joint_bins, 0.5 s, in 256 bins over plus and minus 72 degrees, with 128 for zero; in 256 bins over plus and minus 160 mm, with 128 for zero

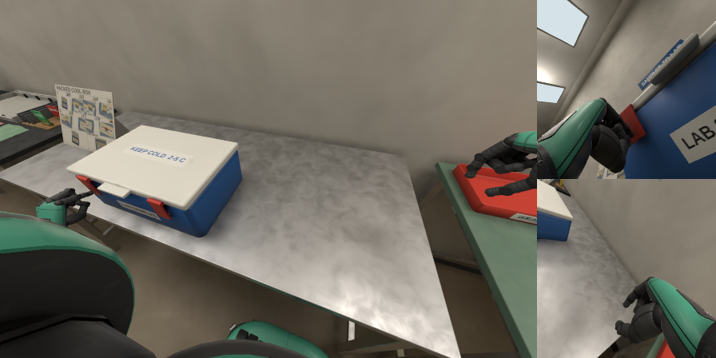R joints 32 63 -5 114 85 -75 -5, 479 -268 1092, 10 17 -98, 80 57 18, 14, tips 15 26 125, 15 68 126, 7 43 74, -10 40 66, -22 39 60. L joints -8 20 72 66 141 -68 -112, 263 699 934, 95 26 -19, -18 -5 -98, 0, tips 21 -44 80, 17 -46 124, 6 -44 74, -10 -40 66, -22 -38 60. Torso joints 286. Base. Head 20 40. Camera 114 29 1344, 67 26 -70, 34 -94 -3

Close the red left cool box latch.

117 133 139 135 130 130 132 126 128 108 128 128 148 128 128 128 128 128 128 128 128 128 128 117 124 134 140 127 129 138 0 128 128 128 128 131 127 128 128 128 128 128 128 128 128 128 128 128 128 128 128 128
